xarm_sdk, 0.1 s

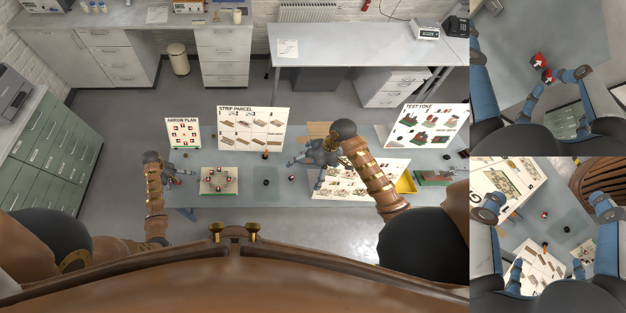R 461 -365 296, 0 0 -100, 0 100 0, 195, tips 0 -110 179, 109 0 179, 0 109 179, -109 0 179. L 476 380 51, 0 0 -100, -97 -23 0, 32, tips 0 26 178, 146 0 158, 0 -26 179, -144 0 160. Base. Head 0 63. Camera 97 -2 1105, 45 0 -89, 0 -100 0
right.set_servo_cartesian([461.0, -364.7, 296.4, 179.9, -0.1, 180.0])
right.set_gripper_position(850)
right.move_thumb(0.0, -109.6, 178.9)
right.move_index(109.4, -0.1, 179.0)
right.move_middle(0.0, 109.4, 179.0)
right.move_ring(-109.4, -0.1, 179.0)
left.set_servo_cartesian([476.3, 379.7, 51.0, -179.9, 0.0, -76.5])
left.set_gripper_position(140)
left.move_thumb(0.0, 25.5, 178.5)
left.move_index(145.6, 0.1, 157.9)
left.move_middle(0.2, -26.2, 178.5)
left.move_ring(-143.6, 0.0, 159.8)
base.move(0.0, 0.0, 0.0)
head.move(-0.1, 63.0)

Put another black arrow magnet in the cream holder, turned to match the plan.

right.set_servo_cartesian([460.9, -364.8, 296.4, 179.9, -0.1, 180.0])
left.set_servo_cartesian([476.4, 380.2, 45.8, -179.8, 0.0, -76.5])
left.move_thumb(0.0, 24.8, 178.5)
left.move_index(145.6, 0.1, 158.1)
left.move_middle(0.2, -26.3, 178.5)
left.move_ring(-146.9, 0.0, 156.5)
base.move(0.0, -0.1, 0.0)
